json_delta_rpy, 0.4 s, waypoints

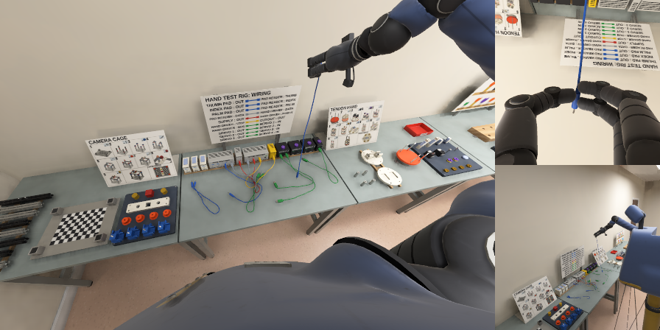R 705 -415 635, 80 0 -60, 0 100 1, 1, tips 0 -14 158, 15 10 160, -15 11 161. Base. Head -12 52. Camera 128 -25 901, 60 -12 -79, -21 -98 -1

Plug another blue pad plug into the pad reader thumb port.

{"arm": {"position": {"x": 3.1, "y": 18.3, "z": -3.8}, "rotation": {"roll": -0.2, "pitch": 0.0, "yaw": 0.0}, "grip": 0.00, "thumb": {"thumb_x": 0.0, "thumb_y": 6.9, "thumb_z": -3.9}, "index": {"index_x": 0.0, "index_y": -4.9, "index_z": -2.7}, "middle": {"middle_x": 0.0, "middle_y": -7.7, "middle_z": -4.1}}, "base": {"forward": 0.1, "left": 0.0, "turn_left": 0.0}}
